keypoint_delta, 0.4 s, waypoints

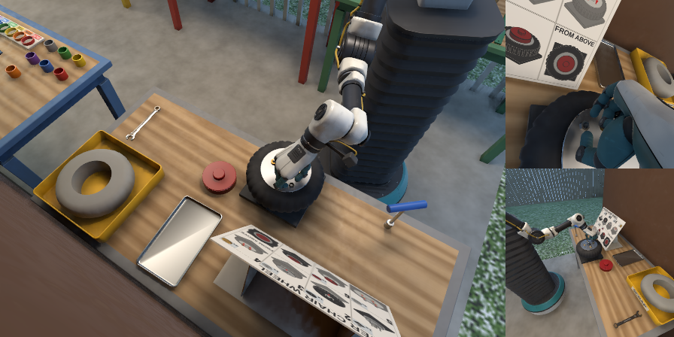R 96 766 407, 1 100 0, -87 0 -50, 11, tips 17 28 107, 18 66 108, 7 44 74, -10 41 66, -21 39 59. Base. Camera 887, -1 86 51, 100 1 0

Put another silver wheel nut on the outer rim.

R502512498504499503496499499t500500500i500501500m500500499r500500500l500500499 B500500500
